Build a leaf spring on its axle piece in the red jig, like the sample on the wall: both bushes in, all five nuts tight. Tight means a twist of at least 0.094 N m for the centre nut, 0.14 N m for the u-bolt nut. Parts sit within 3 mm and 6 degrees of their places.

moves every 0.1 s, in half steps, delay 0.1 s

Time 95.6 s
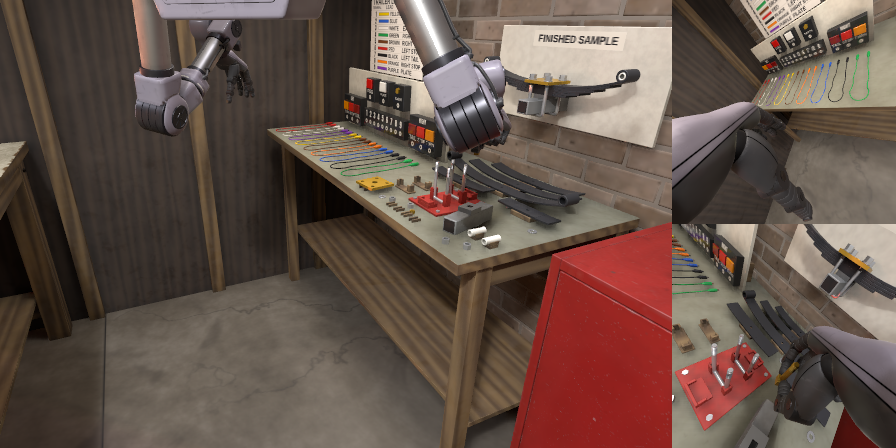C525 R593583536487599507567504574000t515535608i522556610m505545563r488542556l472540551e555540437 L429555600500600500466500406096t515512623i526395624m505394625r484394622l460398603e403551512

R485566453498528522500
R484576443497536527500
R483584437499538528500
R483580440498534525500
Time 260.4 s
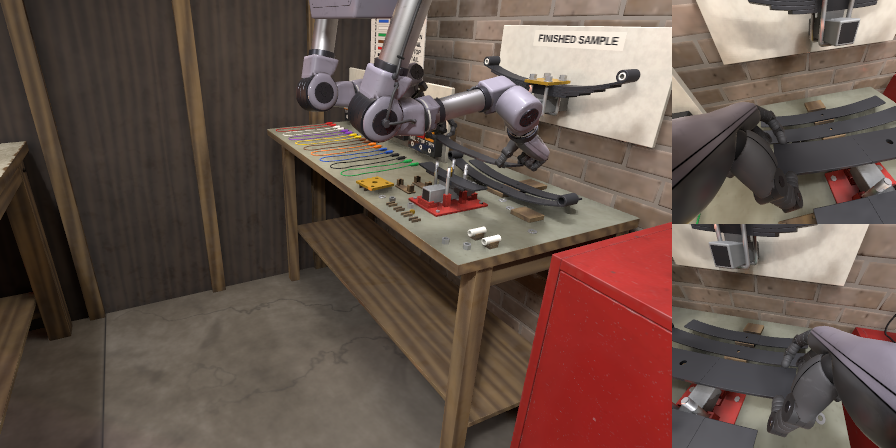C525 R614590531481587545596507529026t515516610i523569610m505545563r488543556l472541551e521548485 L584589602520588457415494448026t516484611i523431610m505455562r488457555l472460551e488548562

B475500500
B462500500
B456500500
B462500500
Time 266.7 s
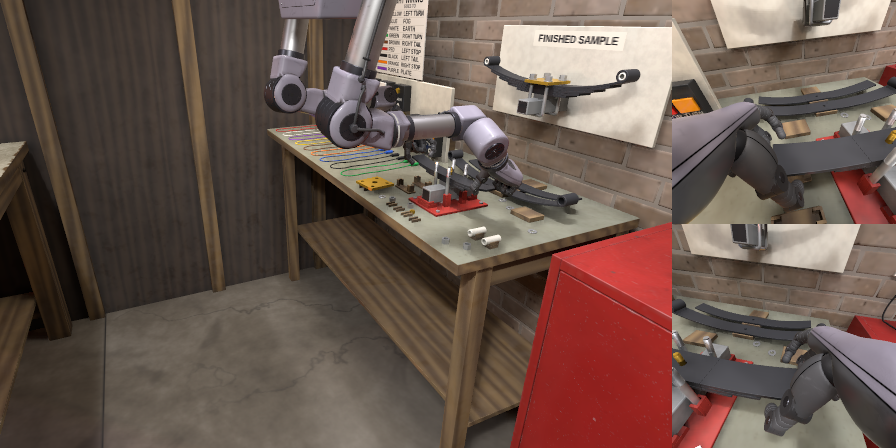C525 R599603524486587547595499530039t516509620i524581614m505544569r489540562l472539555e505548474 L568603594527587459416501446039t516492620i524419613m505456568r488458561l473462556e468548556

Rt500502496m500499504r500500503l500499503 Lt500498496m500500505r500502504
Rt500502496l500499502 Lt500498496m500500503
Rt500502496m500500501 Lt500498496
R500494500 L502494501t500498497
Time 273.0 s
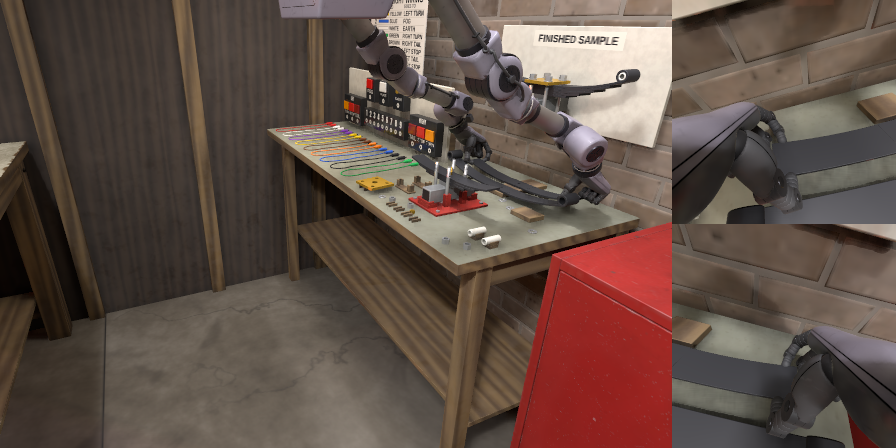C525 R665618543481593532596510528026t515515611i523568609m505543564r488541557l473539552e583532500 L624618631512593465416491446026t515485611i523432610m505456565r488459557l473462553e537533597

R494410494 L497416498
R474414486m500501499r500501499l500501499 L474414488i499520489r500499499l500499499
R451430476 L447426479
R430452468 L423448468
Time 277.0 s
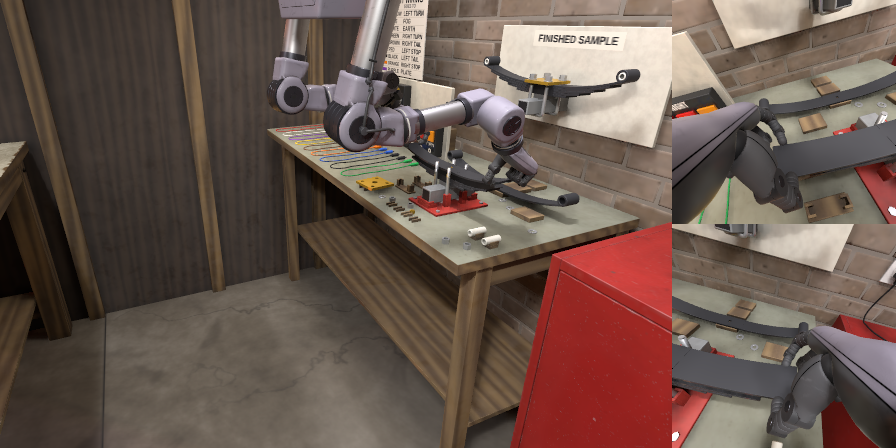C525 R603597515483593533596507528027t515515611i523568609m505545562r488543556l472540550e509549472 L563596603513593465415492447026t516485611i523433610m505455562r488457556l472460550e469549562

R503506499 L502510501
R501508498 L502510501
R500508500 L501508503
R498510499 L500508500
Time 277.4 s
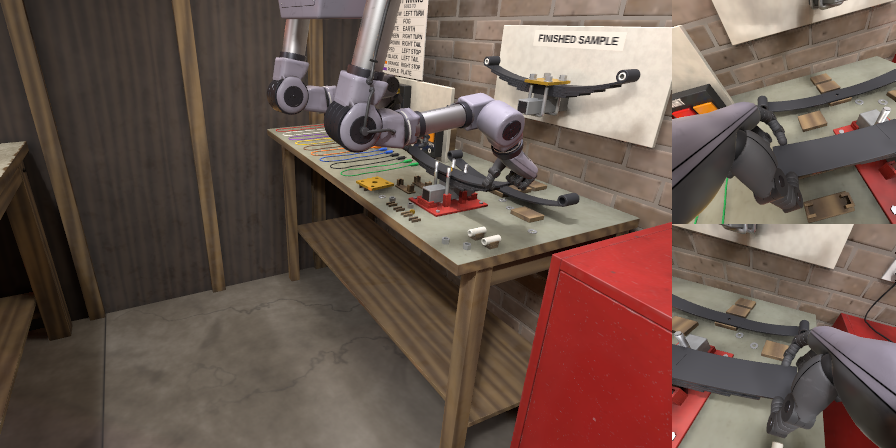C525 R603599515483593533596507528027t515515611i523568609m505545562r488543556l472540550e509549471 L563599603513593465415492448026t516485612i523433610m505455562r488457556l472460550e469549562

R500508500 L500508500
R500496500 L500496500
hold
R500494500
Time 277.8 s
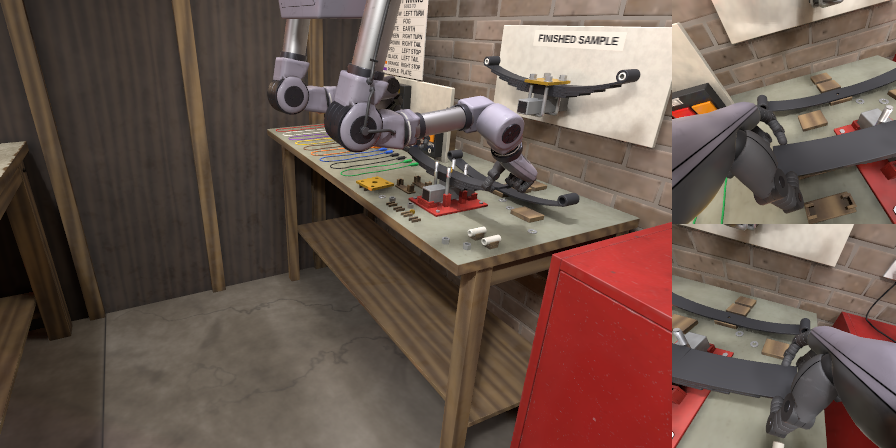C525 R603600515483593533596508528027t515515610i523568609m505545562r488543556l472540550e509549471 L563599604513593465415492448026t517485611i523433610m505455562r488457556l472460550e469549563

hold
Rt505523494
hold
R500490500 L500494500
R500480500 L500482500
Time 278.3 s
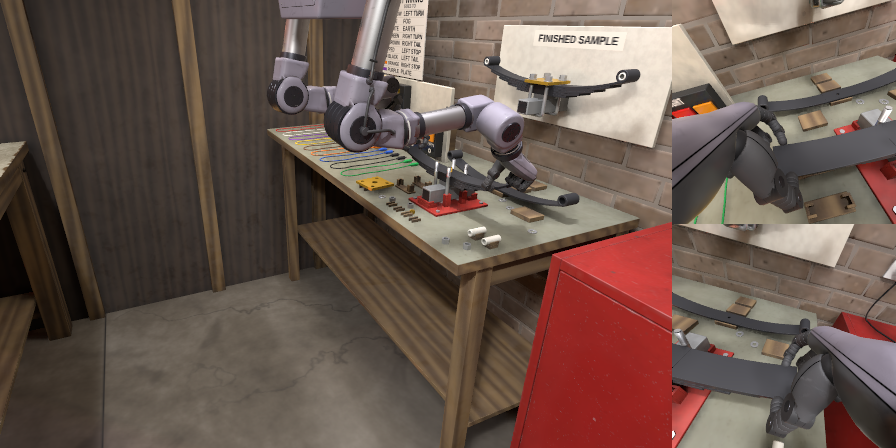C525 R603599515483593533596507528027t515515611i523568609m505545562r488543556l472540550e509549472 L563599604513593465415492448026t517485611i523433610m505455562r488457556l472460550e469549562

R500470500 L500472500
R501466498 L500468500
R501468498 L500468500
R501472498 L500470500
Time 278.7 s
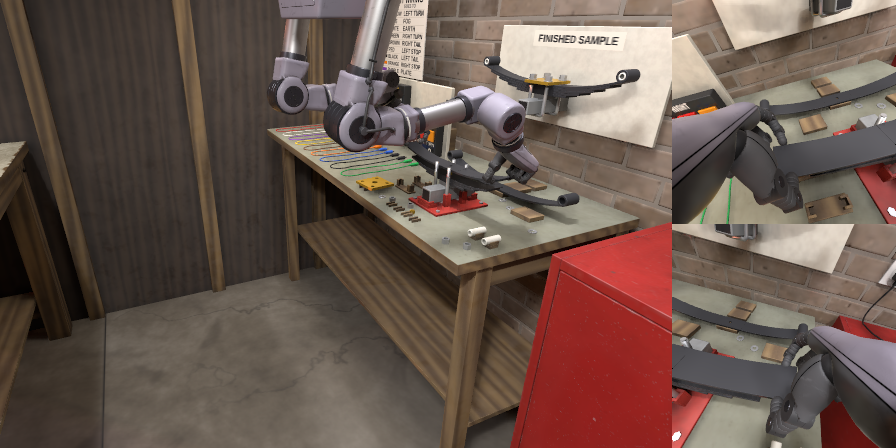C525 R603593514483593533596507528027t516515611i523568609m505545562r488543556l472540550e509549472 L563593603513593465415492447026t517485612i523433610m505455562r488457556l472460550e469549562

R500478500 L502476501
R502486501 L503484499
L504492500
hold
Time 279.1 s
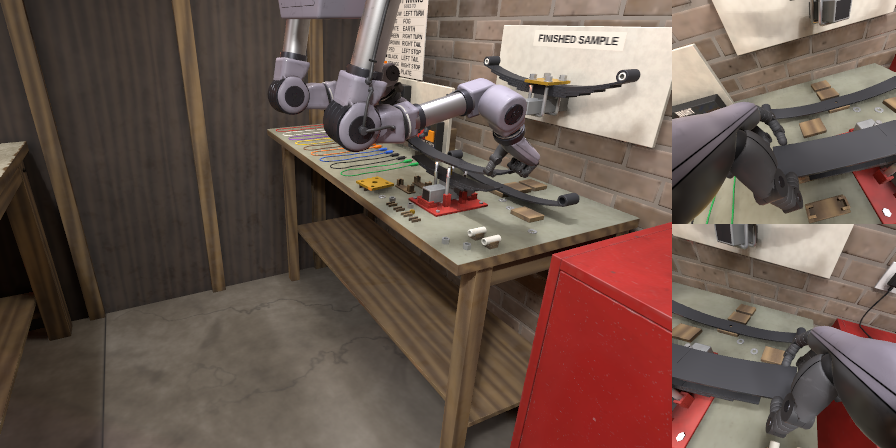C525 R603591514483593533596507528027t516515611i523568609m505545562r488543556l472540550e509549472 L563590603513593465415493447026t516485612i523433610m505455562r488457556l472460550e470549561

L502498501
L499496502
hold
hold
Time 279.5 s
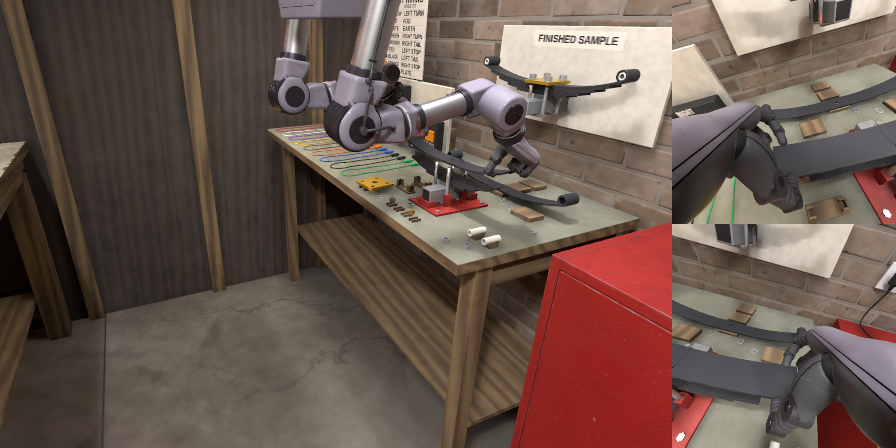C525 R603591514483593533596507528027t516515611i523568609m505545562r488543556l472540550e509549472 L563590604513593465415492447026t516485612i523433610m505455562r488457556l472460550e470549562

hold
R502500501501500503500 L502498501499500502500
R500504500498502506500 L502500501500500504500
R501508498497502508500 L503502502500500507500
R501510498 L502506501
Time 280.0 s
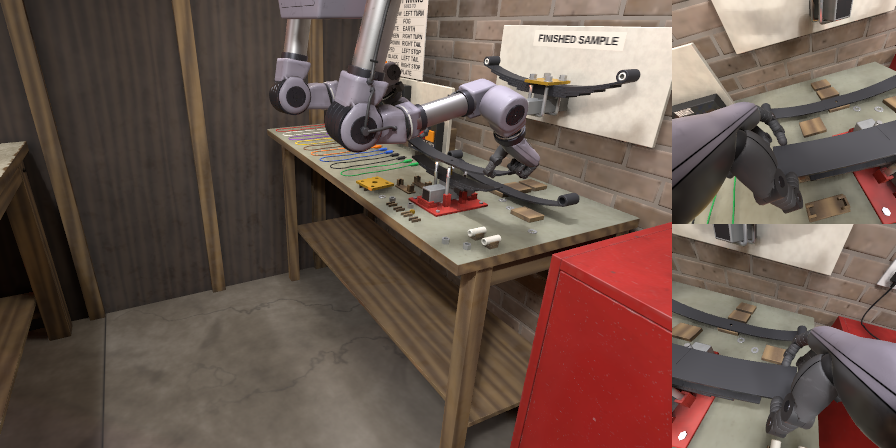C525 R603592514480592533596511527027t515515611i523568609m505545562r488543556l472540550e510549472 L563590604510593465415490448026t516485612i523433610m505455562r488457556l472460550e471550562

R501510498501500503500 L502508501499500502500
R500510500 L500510500
R501510503 L502508501
R501508503 L503510499
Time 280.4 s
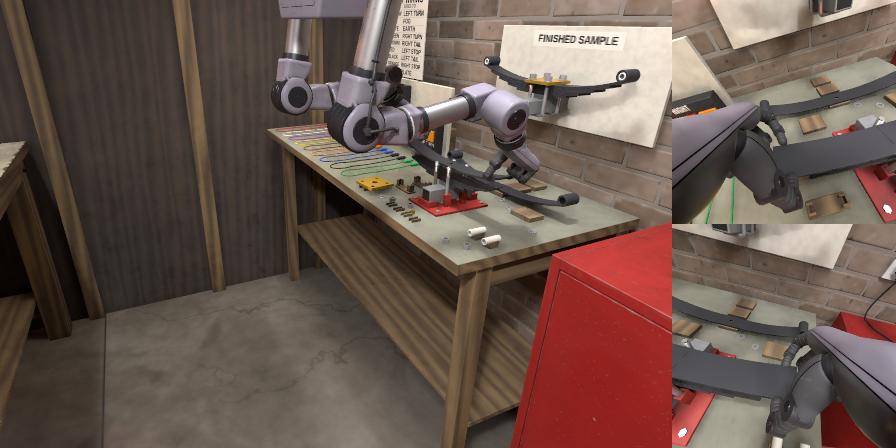C525 R603595514479592533596512527027t515515611i523568609m505545562r488543556l472540550e511550472 L563593604510593465415489448026t516485612i523433610m505455562r488457556l472460550e472550562

R502508501 L503510499
R502510501 L501508498
R502510501 L498508499
R501510503 L498508499
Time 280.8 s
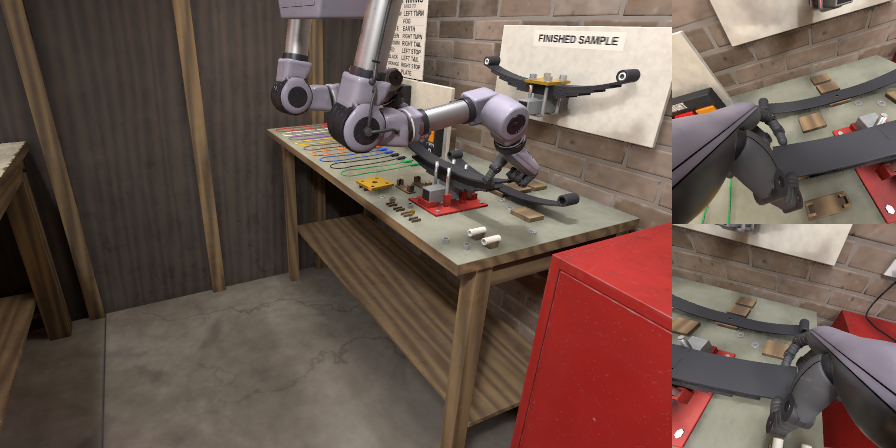C525 R603597514479592533596512527027t515515611i523568609m505545562r488543556l472540550e511550472 L563595603510593465415489448026t516485612i523433610m505455562r488457556l472460550e472550562

R500510500 L499510497
R500510500 L501510498
R498510499 L503510499
R500510500 L502510501
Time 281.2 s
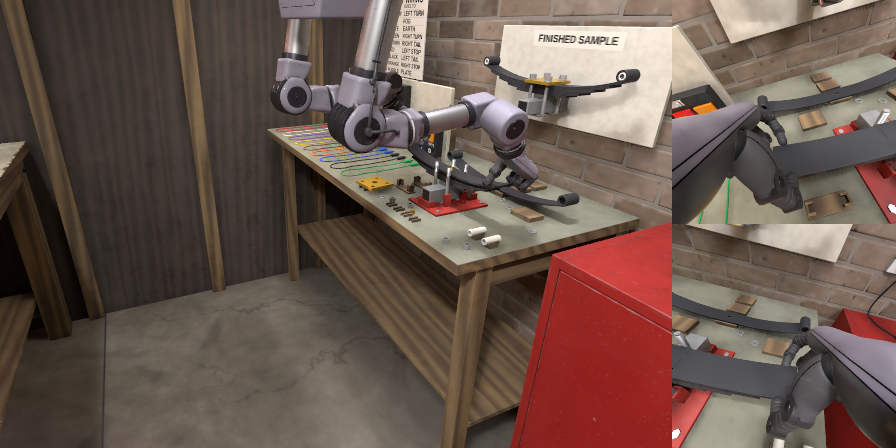C525 R603599514479592533596512527027t515515611i523568609m505545562r488543556l472540550e511550471 L563597603510593465415489448026t516485612i523433610m505455562r488457556l472460550e471550562

R500508500 L501510503
R502504501
R500496500 L500496500
hold
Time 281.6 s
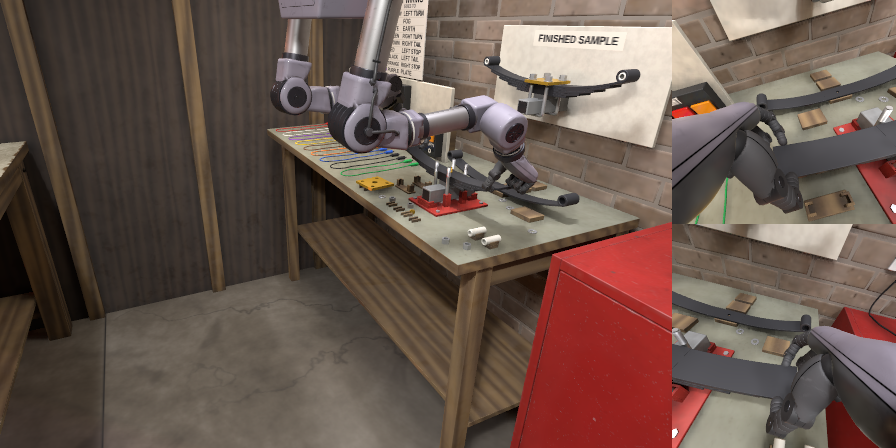C525 R603600514479592533596512527027t515515611i523568609m505545562r488543556l472540550e511550471 L563599604509593465415489448026t517485612i523433610m505455562r488457556l472460550e471550563

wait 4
Rt505522494 Lt503477494i499519488
R500500500t502511497i499490496 L500502500t501489498i499510495
Rt500500501i500499500 Lt500501500i500501500
R500500500t500499501i500501500 Lt500501501i500499500
Rt500499502 Lt500501502
Rt500499502 Li500498500
Rt500499503i500501500 Lt500502504i500497500
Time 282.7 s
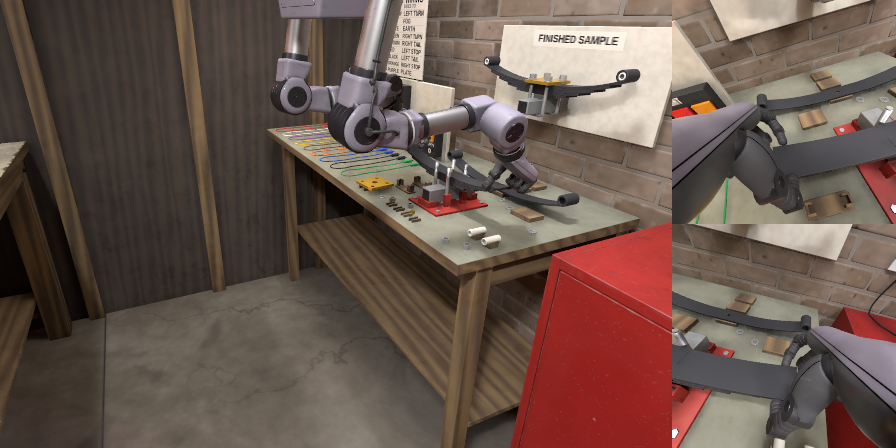C525 R603600514479592533596512527031t515512614i523570609m505545562r488543556l472540550e511550471 L563599604510593465415489448028t516487613i523432610m505455562r488457556l472460550e471550562

Rt500495508i500505500m500500501r500500501l500500501 Lt500506509i501494500m500500501r500500501l500500501
Rt501494508i501510502m500499505r500499505l500499504 L500500500t499508509i501491500m500501506r500501505l500501504
Rt501497504i501510504m500498507l501497505 Li501490504m500500507r500503506
Rt500500499m500498507r500499505l501498506 Lt499501500m500500506r500503507l500501504
Rt500502496i500502502m500500506r500499505l500499505 Lt499498497m500500506r500501505l500501505
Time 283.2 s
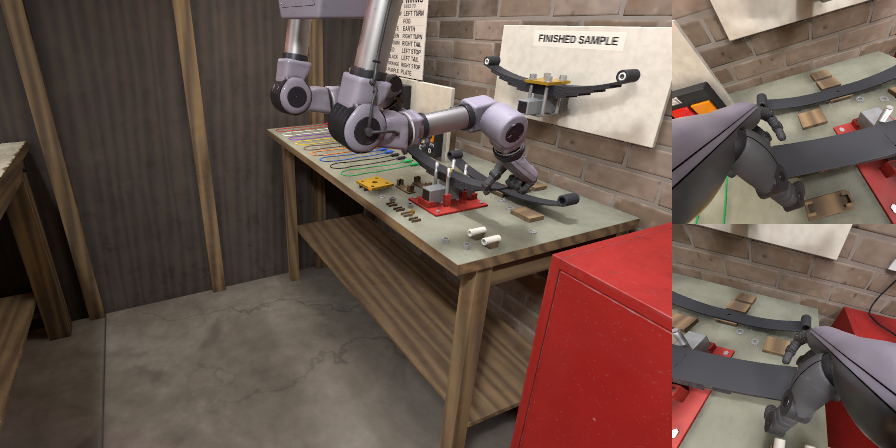C525 R603600514479592533596512527040t515507621i524580612m505544568r488542560l473538555e511550471 L563599603510593465415489448041t516495623i524421612m505456568r489460561l473461554e471550562

Rt500501496m500500505r500499505l500500504 Lt500497496m500501505r500500504
Rt500502496r500499504 Lt500498496l500501504
Rt500502496m500500502 Lt500498496
Rt500503496 Lt500498496r500500501
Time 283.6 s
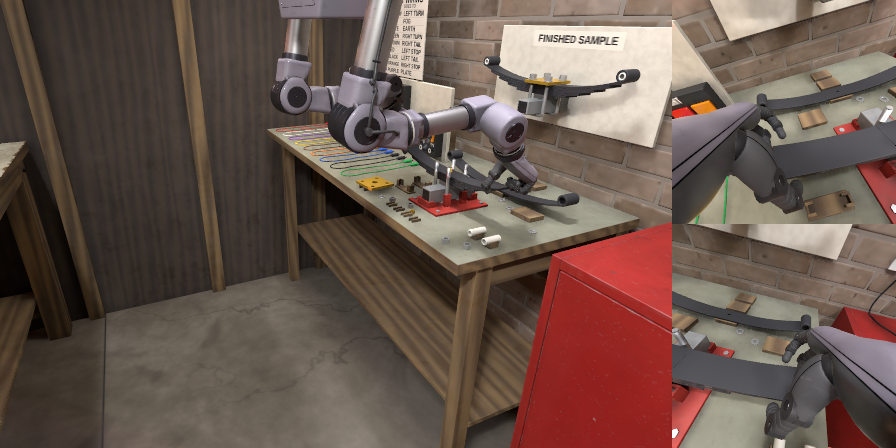C525 R603600514479592533596512527037t515510616i524581613m505543573r489540566l473538559e511550471 L563599603510593465415489448038t515491618i524419614m505457574r489460565l473462559e471550562

R500486500 L500486500t500498496
R502462501m500500501 L501464503t500498497
R530458509497500498500 L522462518504500500500t500497500i500503499l500500499
R569478518493498493500i500500501 L553482543509500501500t500499499i500499500l500500499
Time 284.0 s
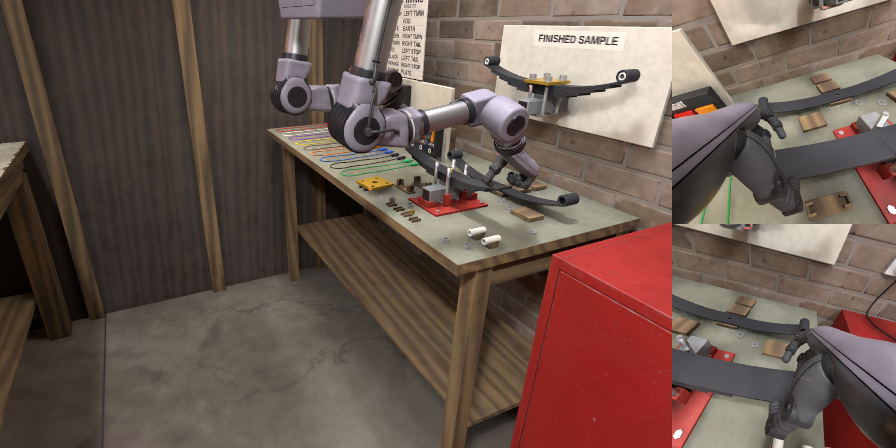C525 R604595515480592532596512527035t516512613i524580613m505543574r489540566l473538559e513550473 L564594605510593466416489447035t516488614i524420614m505457574r489460566l473462560e473550563

R603498527489498491500 L584500565511500502500i500499500l500501500
R615508532488498490500 L598510573512500503500t500501499i500498501l500500501
R615514535488498490500t500499501i500501501 L600516575515500502500
R617516531487498487500i500501500 L600518575516500501500
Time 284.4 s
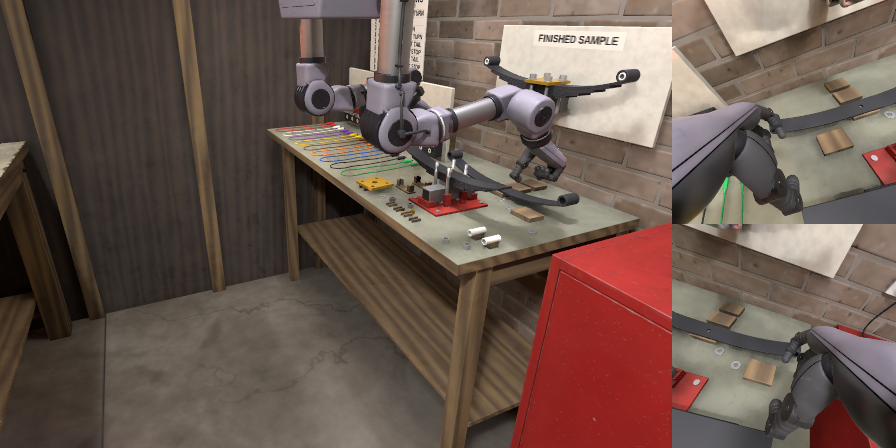C525 R627596521485596524596508528035t515512613i524581615m505543575r489540566l473538559e533552481 L584595619508596474416492447035t516488613i524419614m505457574r489460566l473463560e491552575

R616514530487498487500 L593518573516500501500
R614512529489500488500 L587518571515500502500
R583516519491500492500 L563524549512500500500
R543530506 L533532526507500500500
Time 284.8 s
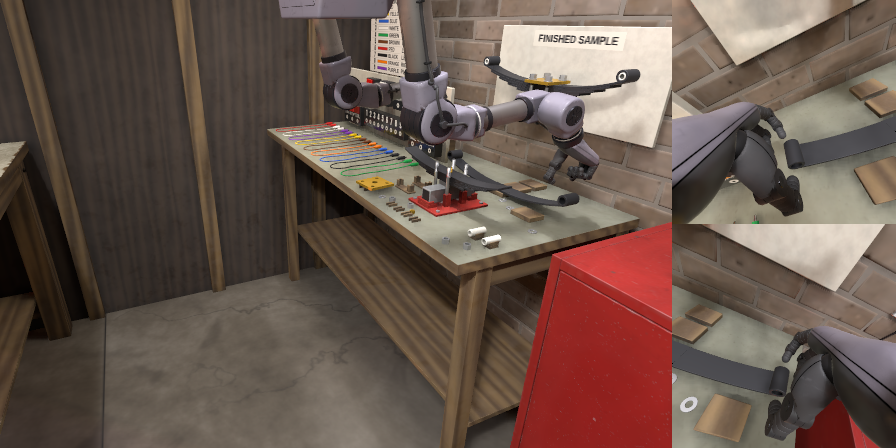C525 R650599526492598517596503528036t515511614i524582614m505543575r489540566l473538559e552549488 L601599633507598483415497447035t516488613i524419614m505457574r489460566l473462560e509549585

R513532499 L508532505
R502520497
R503504499499500497500 L503506499
R499502497 L501502498
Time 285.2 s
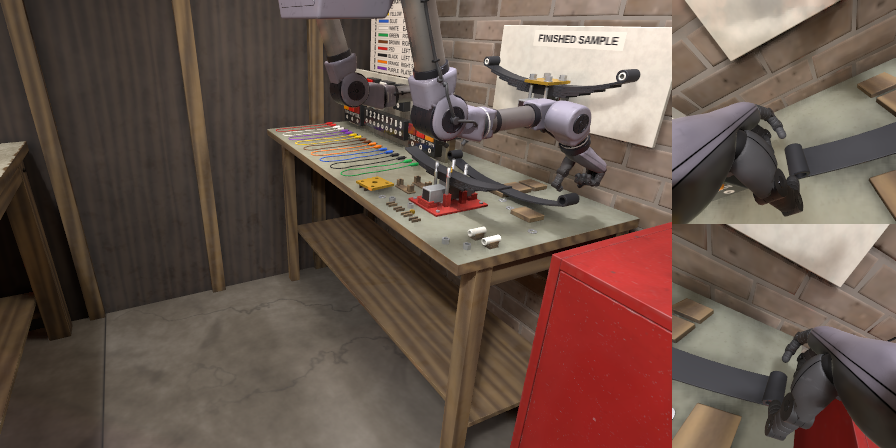C525 R652603526493598516596503528036t515511614i524582614m505543575r489540566l473538559e555549489 L603603634507598484415497447035t516488613i524419614m505457574r489460566l473462560e511549586

R498502499
hold
hold
hold
R500516496500502500500 L503516499
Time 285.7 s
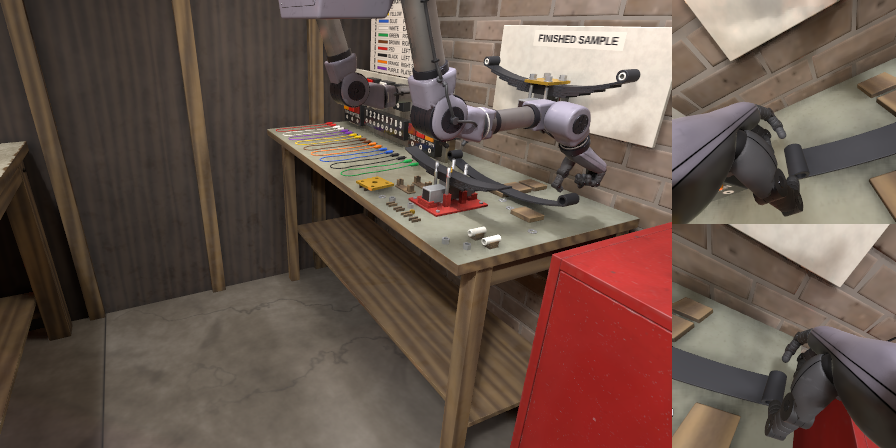C525 R652603525493599516596502528036t515511614i524582614m505543575r489540566l473538559e554549489 L603604634507598484415497447035t516488613i524419614m505457574r489460566l473462560e511549585

R502530494 L504532498
R500536493 L504538498
R499528497 L501530498
R498518499 L500518500
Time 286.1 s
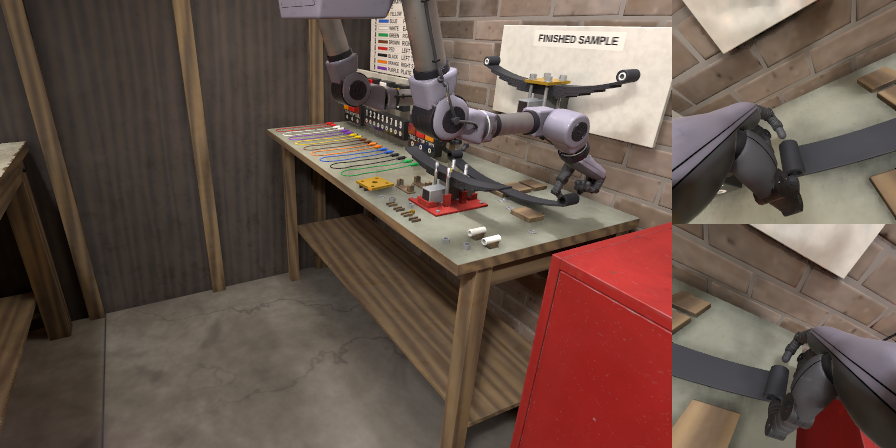C525 R652608524493599516596502527036t515511614i524582614m505543575r489540566l473538559e555549488 L603609634507598484415497447035t516488613i524419614m505457574r489460566l473462560e512548586

hold
hold
Rt500502498i500498498 Lt500498498i500502498
Rt500505495i500495495 Lt500495495i500505495
Rt500505495i500495496
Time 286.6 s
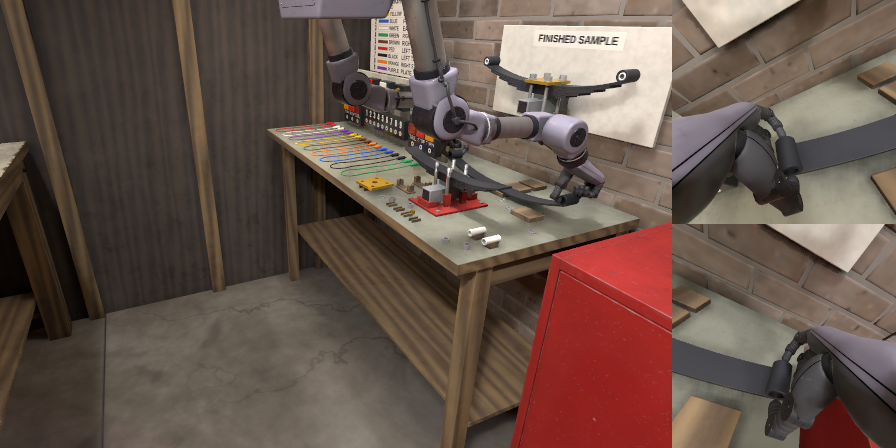C525 R652611524493599516596502527035t516512613i524580613m505543575r489540566l473538559e555549488 L603611634507598484415497447034t516487612i524420613m505457574r489460566l473462560e512548586

Rt500504497i500495498 Lt500496497i500504497
Rt500504499i500496499 Lt500496499i500504499
Rt500505500i500499500 Lt500494500i500505500
Rt500506500 Lt500494500i500500501
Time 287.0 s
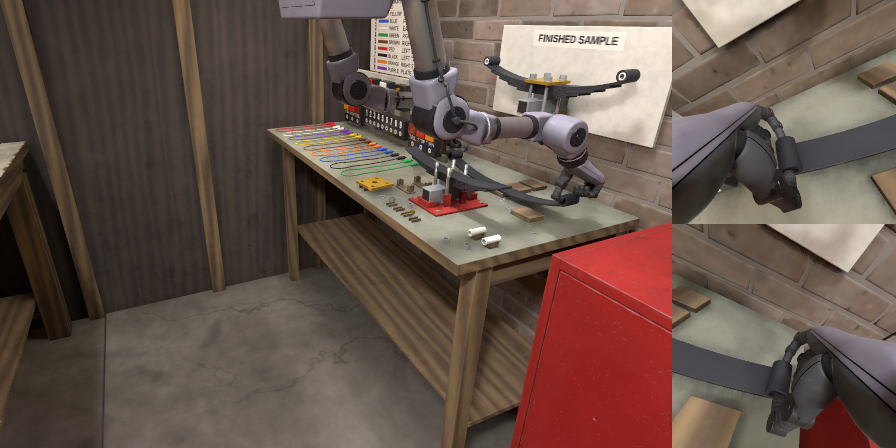C525 R652611524493599516596502527027t516518609i523575610m505543575r489540566l473538559e555549488 L603611634507598484415497447026t516482608i523425609m505457574r489460566l473462560e512548586

R500500500t500504499i500495498m500500499 Lt500492499i499507498m500500499r500500499l500500498
Rt501511497i499487495m500500497r500500497l500500498 L500500500t501485496i499515494m500500497r500500497
Rt502518494i499479491 Lt502479493i498521490l500500497
Rt502521493i498479491m500500497r500500497l500500497 Lm500500497r500500497
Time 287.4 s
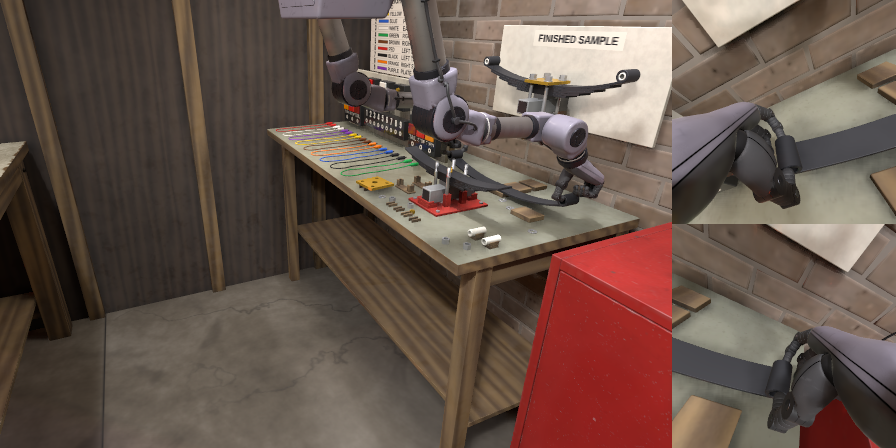C525 R652611524493599516596502527024t515520608i523575609m505543574r489540566l473538559e555549488 L603611634507598484415497447023t515479608i523426610m505457573r489460565l473462559e512548586

Rm500500497r500500497 L502494504501502498500t502484494i499513494m500500497r500500497l500500498
Rt503521493m500500497l500500498 Lt500491497i499506499m500500497l500500498
Rm500500497r500500497l500500498 Lt500493498i500505500m500500497r500500497l500500498
Rm500500497r500500497l500500498 Lt500493498i499507499m500500497r500500497l500500498
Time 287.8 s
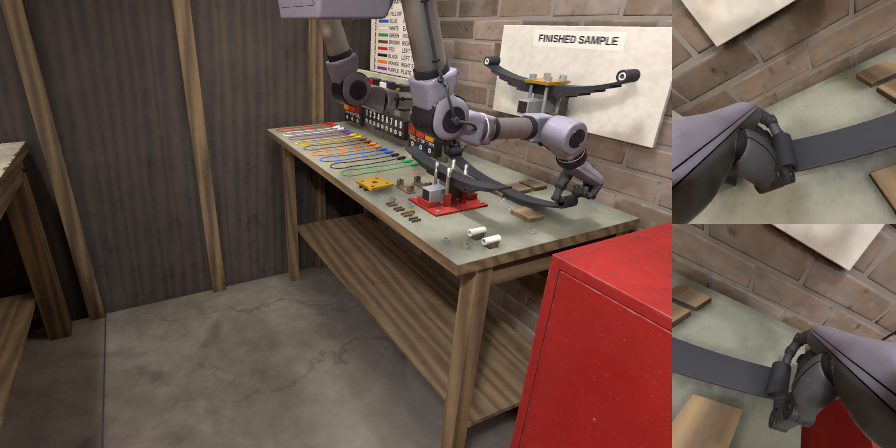C525 R651611524493599515596503527023t515521609i523573609m505543569r489540561l473538556e555549488 L603612633507598484415497447000t518459603i522445603m505457568r489460561l473462556e512548586

Rt502516495i499484494r500500498 Lt500491496i499510497m500500497l500500498
Rt501505499i500494499m500500501r500500501l500500501 Lt501489495i499512495m500500497r500499497l500499498
Rt500499500i500499500r500500502 Lt501487494i499512494m500500497l500499498
Ri500500499 Lt501486494i499513493m500499498l500499498
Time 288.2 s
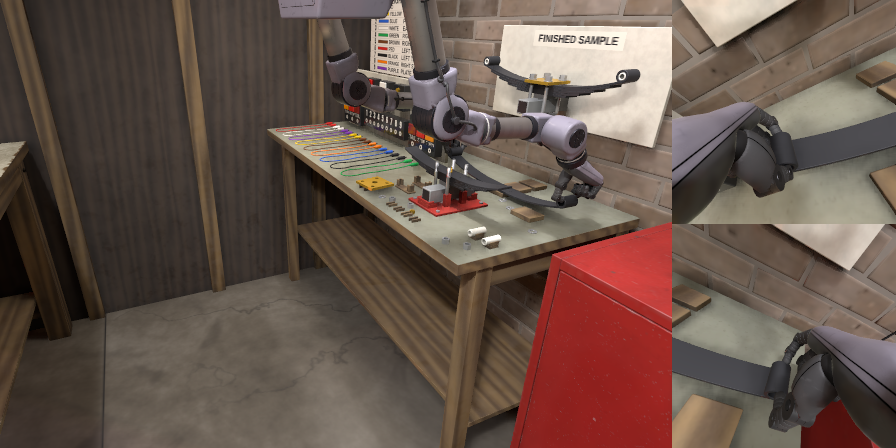C525 R651611524493599515596503527024t515520609i523574610m505543568r489540560l473538555e555548488 L603612633507598484415498447000t517458605i521447605m505456565r488459557l473462553e512548586

Rt500500499i500501499 L501496503500500500500t501486493i499513492r500499499
L499500502t501485493i499514492m500499499r500498499l500499499
Rt500498500i500504500 Li499514491
Rt500494505i500507505m500500502r500500502l500500501 Ll500499499
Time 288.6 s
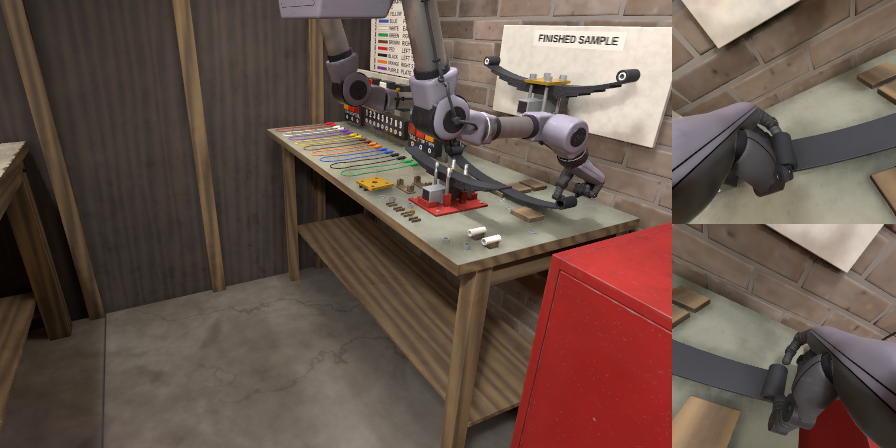C525 R652610524493599516596502527027t514518608i524575609m505543569r489540561l473538556e555548488 L603611634507598484415498447000t517458605i521448606m505455563r488457556l472461551e512548586

Rt501492506m500500504r500500503l500500502 Li499514490
Rm500500504r500500504l500500503
Rt501498502m500500503
R499506502i500500501m500500502r500500502
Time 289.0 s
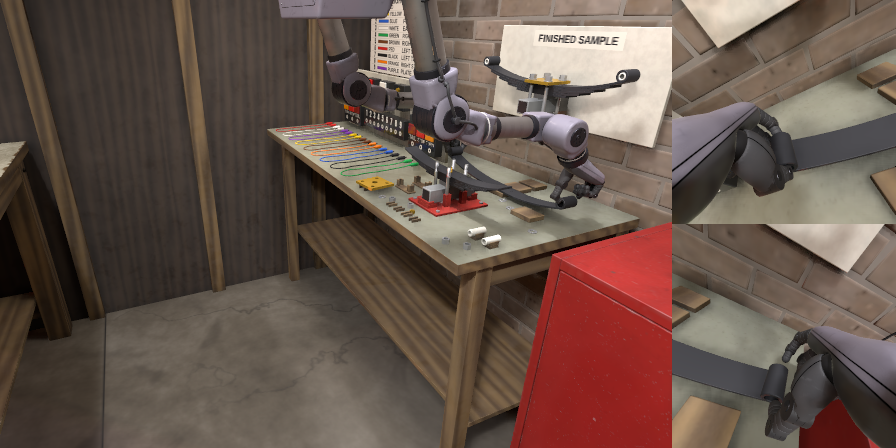C525 R652610524493599516596502527037t515510614i524582614m505543573r489540564l473538558e555548488 L603611634507598484415498447000t517458605i521448606m505455563r488457556l472460551e512548586

R500510504t500501500l500500501
R500512504
R501510503t500500499
hold
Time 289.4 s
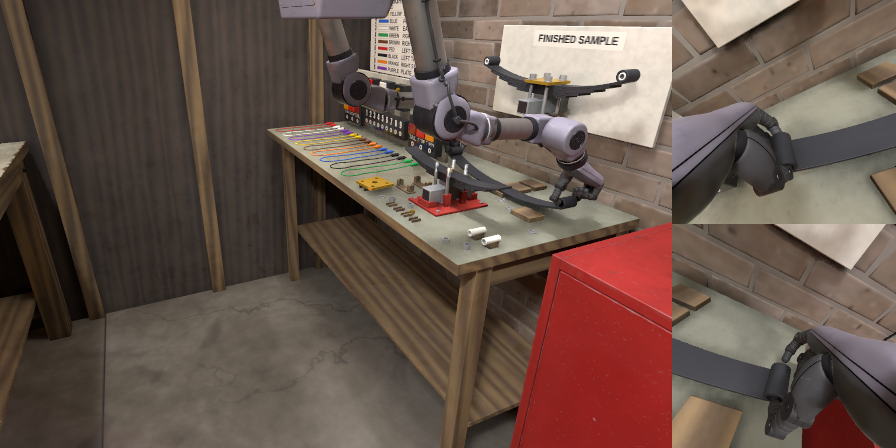C525 R652613525493599516596502527036t515511614i524582615m505543574r489540566l473538559e556548489 L603611634507598484415498447000t517458605i521448606m505455563r488457556l472460551e512548586

Li499515489
hold
Rt500503495i500497495
R499502502t500505495i500495495
Rt500505496i500495496
Rt500505498i500495498
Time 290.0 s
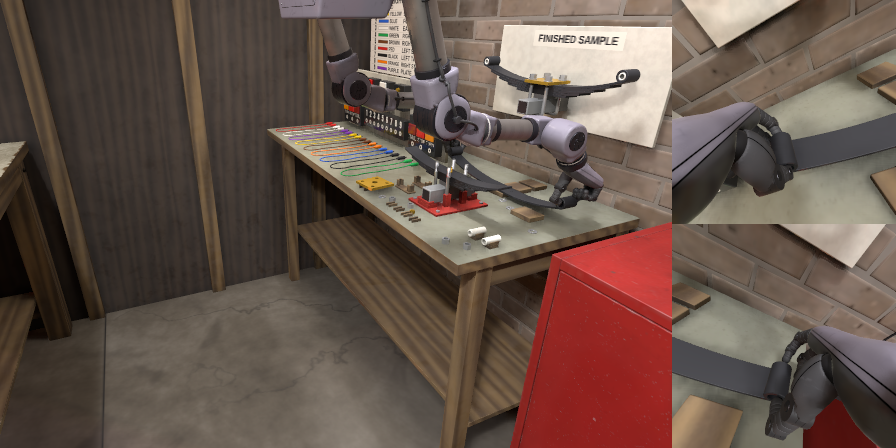C525 R652613525493599515596502527031t516515609i524578611m505543574r489540566l473538559e556548489 L603611634507598484415498447000t517458605i521448606m505455563r488457556l472460551e512548586

Rt500499500
Ri500496499 Lt501486493
R502498501i500495500
hold
